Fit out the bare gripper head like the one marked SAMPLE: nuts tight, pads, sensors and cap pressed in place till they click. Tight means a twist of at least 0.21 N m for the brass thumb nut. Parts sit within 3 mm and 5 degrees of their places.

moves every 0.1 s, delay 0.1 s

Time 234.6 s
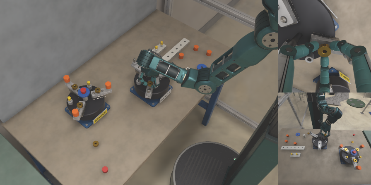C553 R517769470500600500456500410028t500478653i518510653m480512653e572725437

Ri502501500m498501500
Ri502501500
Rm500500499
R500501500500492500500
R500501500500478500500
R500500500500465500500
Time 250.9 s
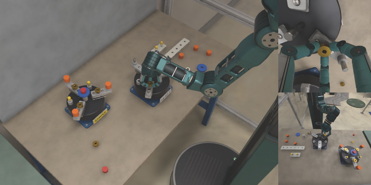C553 R517770469499600500491500400022t500480652i516509652m483510652e578728435

R500499500500526499500
R501499500500513500500
hold
hold
hold
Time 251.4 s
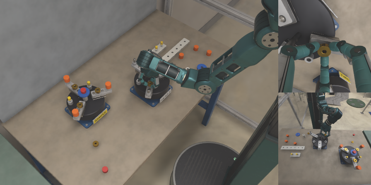C553 R517770469499600500456500410022t500480652i516509652m483510652e572726437

hold
Rt500506497i493496496m508495496
Rt500499500i499500500m501500500
Ri501500500m499500500
Rt500499500i501501500m499501500
Rt500498500i502501500m499501500
Rm499501500
Rm499501499
hold
R500500500500492500500
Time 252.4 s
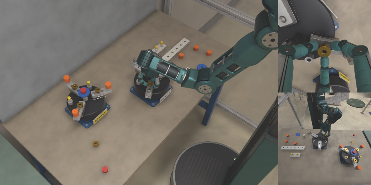C553 R517770469500600500456500410029t500476652i519511652m480512652e572726437

R500500500500478500500i501501500m499501500
R500500499500465500500t500499500i502501500
R500500499500456500500
R500500500500452500500
R500500501500452501500
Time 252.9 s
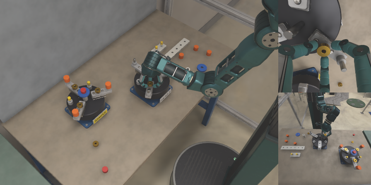C553 R517770469500600499510499400032t500476652i521512652m479512652e579728435

R500499501501463501500
R500499501501481501500
R500500500
hold
hold
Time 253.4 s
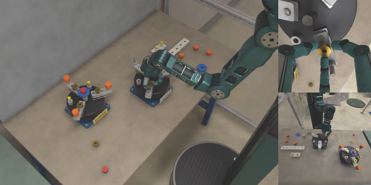C553 R517770469500600500551500414032t500475652i521512652m479512652e586731434

Rt500505500i496498500m503498500
hold
Rt500505500m503498500
Rt500499500i496498500m504498500
R500500499500508500500i501500500
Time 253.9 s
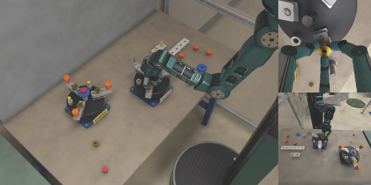C553 R517770470499600500550500414026t500479653i518511652m481511652e586731434

R500500499500520500500t500505498i496498498m503498498
R500501500500530500500t500511496i490494495m508495495
R500501500500533499500t500513495i489493494m509494495
R501500500500534499500i490494495
R501500500500533500500t500511496
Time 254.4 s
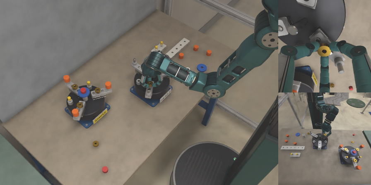C553 R517770469500600500509500400023t500479652i516510652m483510651e581729435

R500500500500533500500
R500500499499533500500
R500500499499526499500
R501500500500513499500t500511495i490494495m510493495
Rt500512495i489493495m511493495
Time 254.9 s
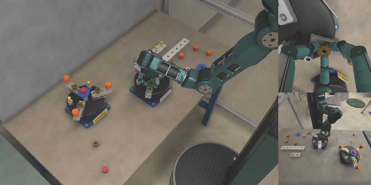C553 R517770469500600500457500410023t500480653i516510652m483510652e572726437

hold
Ri488492494m512492494
Rt500506497i494496497m506496497
Rt500499500i501500500m501500500
Rm499500500
Rt500499500i502501500m499501500
Rt500498500i502501500m498501500
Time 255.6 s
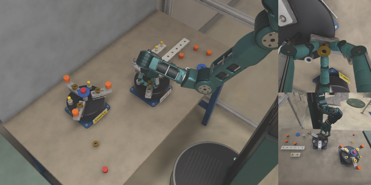C553 R517770469500600500457500410026t500478653i517510652m481511652e572725437

R500500500t500498500i502501500
Rm499501500
hold
R499500500500492500500t500499500
R500500500500478500500i501501500
R500500499500465500500i502501500
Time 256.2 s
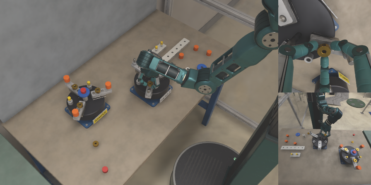C553 R517770469500600500460500408030t500476653i519511652m480512652e572726437

R500499500500456501500m499500500
R500499500500452501500
R501500501500452500500
R500500501500463500500
R500500501500482501500
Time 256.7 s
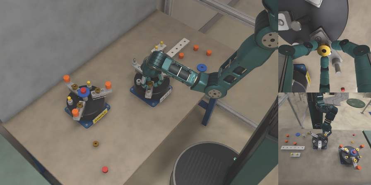C553 R517770469500600500535500406032t500475653i521512652m479512652e584730434

R500500500500495501500
hold
hold
Rt500506499i496498500m504498500
hold
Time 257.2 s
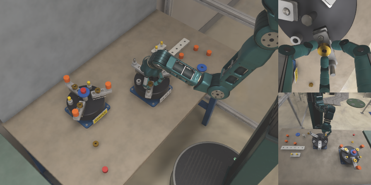C553 R517770469500600500550500414032t500475653i521512652m479512652e586731434

Rt500506500m504498500
Rt500499500i496498500m504498500
Rt500502499i498499499m503499499
Rt500508497i492495496m509495496
Rt500513494i486492492m514492492
Rt500514493i485491491m516491491
R500500500500507500500i485491492
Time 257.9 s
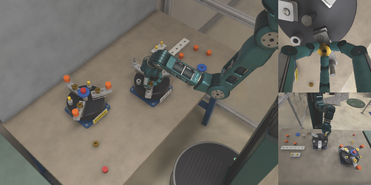C553 R517770469500600500550500413023t500480653i517510652m483510652e586731434

R500499499500520500500t500513494m515491492
R500499499500530500500
R500499500500533500500
R500499500500534499500
R501499499500534499500
